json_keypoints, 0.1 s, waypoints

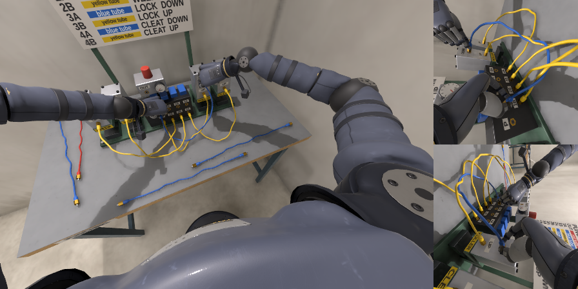R 659 -140 206, 74 9 -67, -13 99 0, 0, tips 17 36 124, 18 57 125, 6 45 62, -10 43 56, -22 42 51. L 636 83 106, 53 10 -84, -19 98 0, 0, tips 14 -36 124, 16 -55 126, 7 -45 63, -10 -43 56, -22 -42 51. Base. Camera 113 -22 601, 50 -16 -85, -30 -95 0
{"right": {"points": [570.2, -151.4, 286.7, 659.9, -150.2, 206.4, 657.2, -129.9, 206.3], "thumb": [16.7, 35.8, 123.7], "index": [17.6, 57.2, 125.3], "middle": [6.2, 45.3, 62.5], "ring": [-10.0, 43.4, 55.8], "little": [-21.8, 42.1, 50.9]}, "left": {"points": [572.9, 70.7, 206.9, 634.4, 92.5, 105.7, 638.2, 72.9, 105.7], "thumb": [13.9, -35.5, 124.3], "index": [16.5, -55.3, 126.0], "middle": [6.5, -44.9, 63.1], "ring": [-10.3, -43.2, 55.8], "little": [-21.7, -41.6, 51.0]}, "base": [0.0, 0.0, 0.000]}

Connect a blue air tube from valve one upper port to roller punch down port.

{"right": {"points": [578.3, -151.6, 284.6, 668.1, -150.6, 204.4, 665.5, -130.6, 204.3], "thumb": [17.7, 57.7, 114.8], "index": [20.2, 34.9, 115.1], "middle": [6.1, 45.4, 62.5], "ring": [-10.1, 43.7, 55.6], "little": [-21.1, 41.1, 50.9]}, "left": {"points": [580.4, 72.0, 208.0, 643.2, 93.9, 107.7, 647.0, 74.3, 107.7], "thumb": [17.9, -69.4, 107.3], "index": [22.4, -22.4, 108.0], "middle": [6.5, -44.6, 63.7], "ring": [-10.5, -43.5, 55.4], "little": [-21.2, -41.6, 51.0]}, "base": [0.1, 0.0, 0.000]}
